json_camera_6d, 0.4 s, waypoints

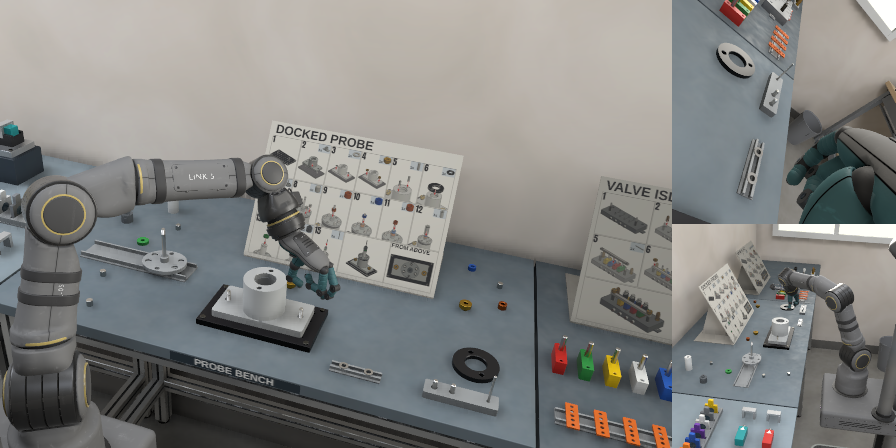R -43 120 1070, -10 87 48, 81 35 -47, 25, tips 14 13 91, 13 64 91, 5 37 62. Base. Camera 1592, 9 -87 -48
{"arm": {"position": [-0.043, 0.120, 1.070], "rotation": [0.579, -0.343, 0.739, 0.809, 0.351, -0.471], "gripper": 0.025, "thumb": [0.014, 0.013, 0.091], "index": [0.013, 0.064, 0.091], "middle": [0.005, 0.037, 0.062]}, "base": [0.000, 0.000, 0.000]}

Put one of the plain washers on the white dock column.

{"arm": {"position": [0.018, 0.204, 1.051], "rotation": [0.768, -0.250, 0.590, 0.634, 0.428, -0.644], "gripper": 0.017, "thumb": [0.013, 0.018, 0.090], "index": [0.014, 0.058, 0.091], "middle": [0.005, 0.037, 0.062]}, "base": [0.000, 0.000, 0.000]}
